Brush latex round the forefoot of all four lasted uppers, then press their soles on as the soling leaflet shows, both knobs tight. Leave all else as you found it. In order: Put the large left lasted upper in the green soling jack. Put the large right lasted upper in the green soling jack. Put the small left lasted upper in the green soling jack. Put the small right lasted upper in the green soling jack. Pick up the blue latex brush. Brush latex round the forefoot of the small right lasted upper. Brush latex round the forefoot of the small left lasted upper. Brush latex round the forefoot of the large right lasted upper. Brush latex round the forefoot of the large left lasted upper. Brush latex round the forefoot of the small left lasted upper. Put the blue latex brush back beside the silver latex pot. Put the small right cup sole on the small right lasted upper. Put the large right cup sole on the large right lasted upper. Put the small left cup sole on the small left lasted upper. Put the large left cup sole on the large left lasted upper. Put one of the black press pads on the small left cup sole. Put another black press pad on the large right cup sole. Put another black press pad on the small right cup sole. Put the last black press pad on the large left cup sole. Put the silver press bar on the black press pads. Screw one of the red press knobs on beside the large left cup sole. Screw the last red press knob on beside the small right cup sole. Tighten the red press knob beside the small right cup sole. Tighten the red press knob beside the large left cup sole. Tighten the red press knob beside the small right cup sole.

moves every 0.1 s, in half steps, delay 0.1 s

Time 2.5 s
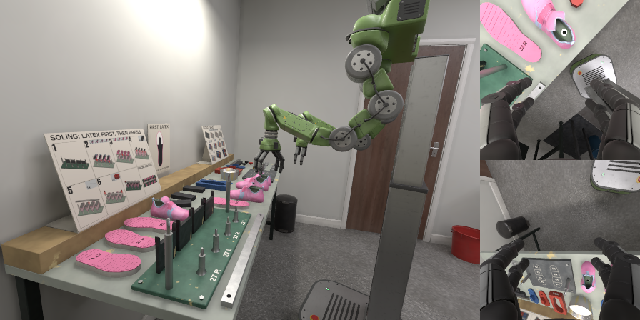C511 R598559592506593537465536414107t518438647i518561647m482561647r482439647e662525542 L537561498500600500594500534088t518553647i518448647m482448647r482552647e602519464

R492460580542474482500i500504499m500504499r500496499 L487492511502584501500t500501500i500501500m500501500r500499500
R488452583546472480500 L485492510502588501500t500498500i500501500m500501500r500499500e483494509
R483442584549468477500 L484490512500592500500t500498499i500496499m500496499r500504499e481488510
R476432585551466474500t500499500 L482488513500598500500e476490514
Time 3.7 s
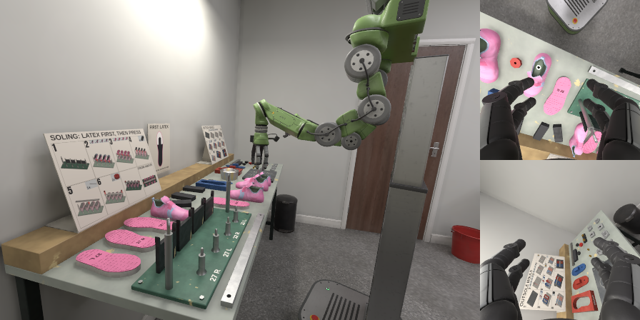C511 R571509635483505598557582506107t518438647i518561647m482561647r482439647e651526546 L526555506500600500500500400082t518549647i518451647m482451647r482549647e590514470

R378406460577454440500 L489490508499558502500e489488508
R373422441579454436500 L492492507500550500500e489492508
R370446421580454435500 L494492506500540500500e492496507
R369468406581456433500 L495494504500536500500e493496505
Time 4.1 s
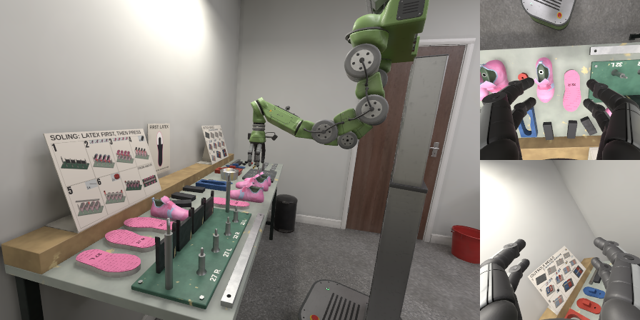C511 R545489626449471581574534559107t518438647i518561647m482561647r482439647e646525548 L523554508500600500461500408082t518549647i518451647m482451647r482549647e588512472

R375496396581456433500 L495494504502530501500
R384522387581454433500 L498494503502526501500
R398552386579454432500 L502498501500516500500
R414574388579454432500 L502496501
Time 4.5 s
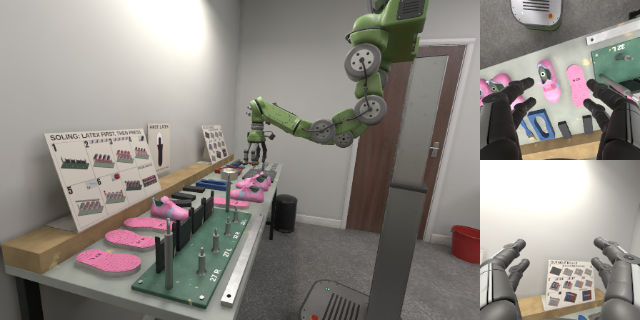C511 R518490604415469542552463577107t518438647i518561647m482561647r482439647e642523550 L522553509500600500443500418082t518549646i518451647m482451647r482549647e587512472

R433594394576452433500e479488513
R453610403573452435500e477486512
R475620417569452438500e480484512
R495626431566454438500
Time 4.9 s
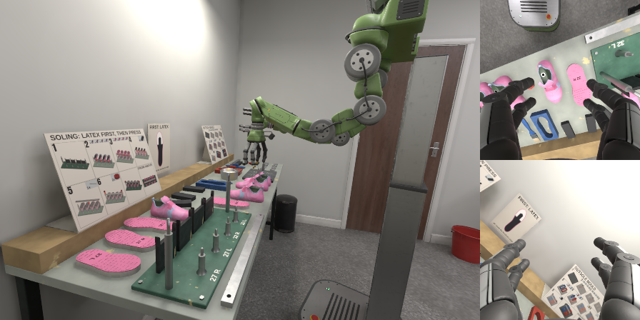C511 R505511582400500503502414551107t518438647i518561647m482561647r482439647e638521552 L522553509500600500442500418082t518549647i518451647m482451647r482549647e587512472

R516624447563454441500
R529620461557456443500
R543612476553456445500
R553602486548458447500
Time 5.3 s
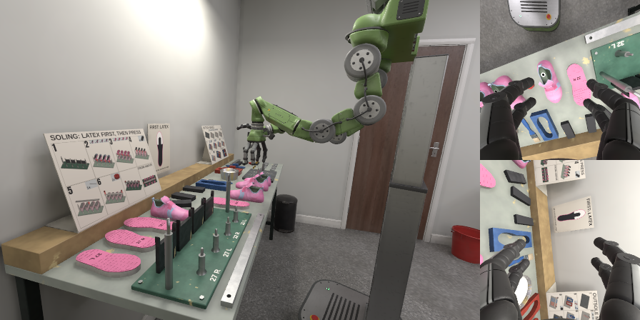C511 R508538571411543483456410505107t518438647i518561647m482561647r482439647e635519553 L522553509500600500442500418082t518549647i518451647m482451647r482549647e587512472

R563588498544460449500
R566574505541462452500
R568562513536464456500
R568552517531468457500
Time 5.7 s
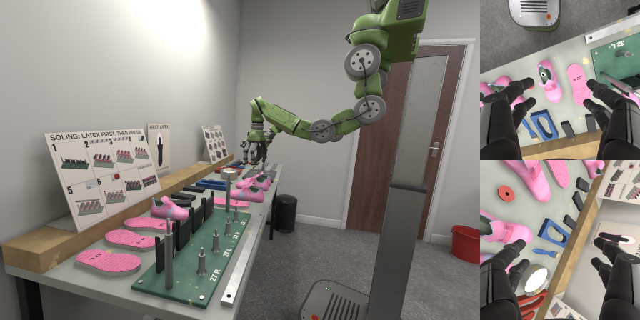C511 R521557571437575480433434464107t518438647i518561647m482561647r482439647e632516555 L522553509500600500442500418082t518549647i518451647m482451647r482549647e587512472

R568542522527470460500
R565536523526472462500
R562528525523474467500
R558522523519476470500
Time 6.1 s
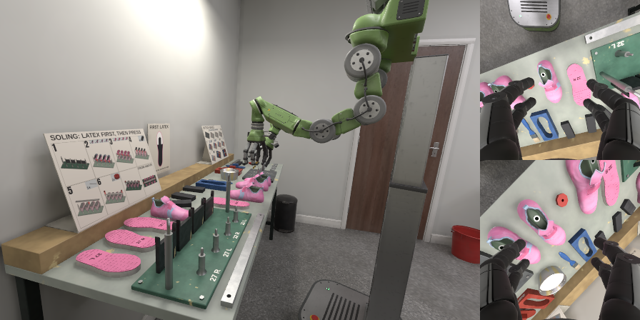C511 R535566576463592486430462439107t518438647i518561647m482561647r482439647e630514556 L522553509500600500442500418082t518549647i518451647m482451647r482549647e587512472

R554518523517478470500
R549518523516480472500
R546520524515482474500
R545524523513484477500
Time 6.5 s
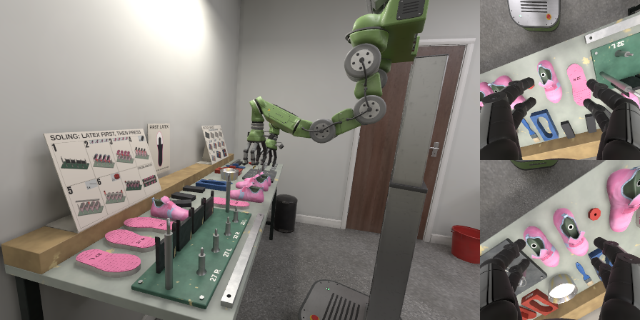C511 R546571581484598493435484426107t518438647i518561647m482561647r482439647e628512556 L522553509500600500442500418082t518549647i518451647m482451647r482549647e587512472

R543522522513486477500
R538518519509486480500
R524510514505490487500
R511504504503496495500
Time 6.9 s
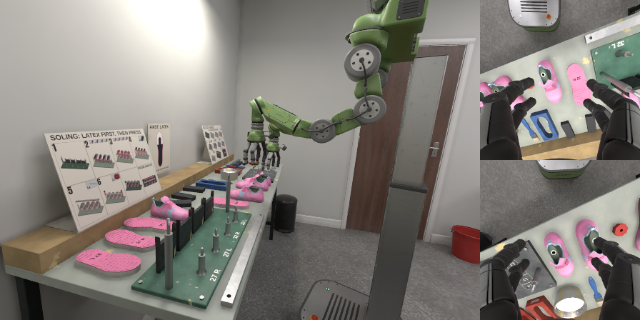C511 R555575586499600499442498419107t518438647i518561647m482561647r482439647e627512557 L522553509500600500442500418082t518549647i518451647m482451647r482549647e587512472

hold
R501498498
hold
hold
R503498499 L503498499
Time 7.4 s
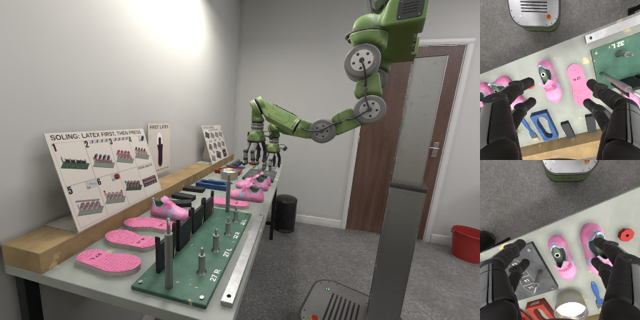C511 R555575586500600500442500418107t518438647i518561647m482561647r482439647e627512557 L522553509500600500442500418082t518549647i518451647m482451647r482549647e587512472

R504498500 L504498497
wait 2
L503498499
hold
B501502504
B503506516
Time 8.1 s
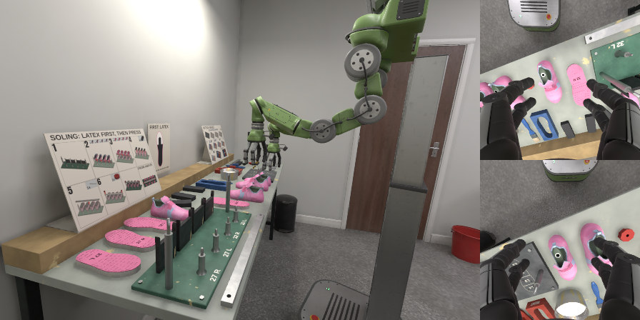C511 R555575586500600500442500418107t518438647i518561647m482561647r482439647e627512556 L522552508500600500442500418082t518549647i518451647m482451647r482549647e587512472

B505513533
B507520549
B509525561
B511528569
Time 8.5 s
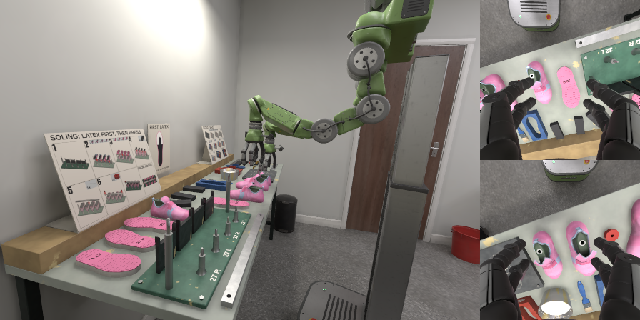C511 R541575573500600499451499413107t518438647i518561647m482561647r482439647e612512548 L517552492500600500451500413082t518549647i518451647m482451647r482549647e583512459

B511528571
B510527567
B508523558
L509494505499500502500 B507518545
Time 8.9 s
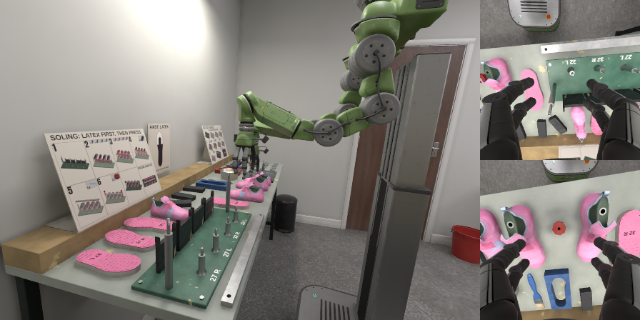C511 R516575540500600500469500405107t518438647i518561647m482561647r482439647e592512532 L507553456500600501469501405082t518549646i518451647m482451647r482549647e581512439

B504511528
hold
hold
hold
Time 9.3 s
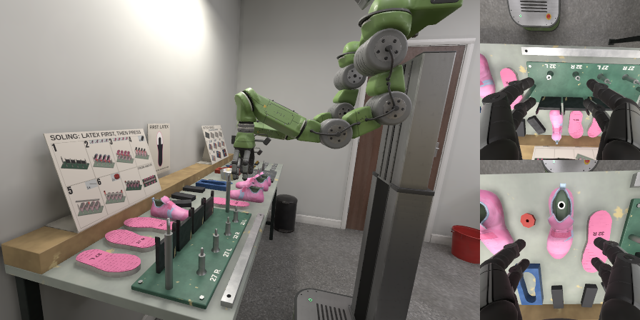C511 R510575528500600500476500403107t518438647i518561647m482561647r482439647e588512527 L507553444500600501476500403082t518549646i518451647m482451647r482549647e581512434

hold
hold
hold
R502520492500504500500t500505500i500496500m500496500r500504500
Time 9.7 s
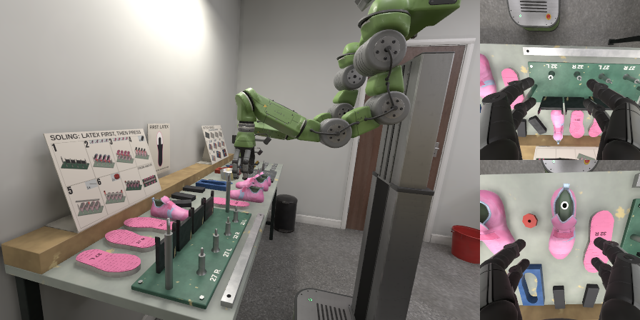C511 R510575529500600500476500403107t518438647i518561647m482561647r482439647e587512527 L507552445500600500475500403082t518549646i518451647m482451647r482549647e581512434

R505546491500506500500t500506500i500495500m500495500r500505500
R507572492500506500500i500495500m500495500r500505500
R505582496502506501500i500495500m500495500r500505500
R504584497t500501500i500495500m500495500r500505500
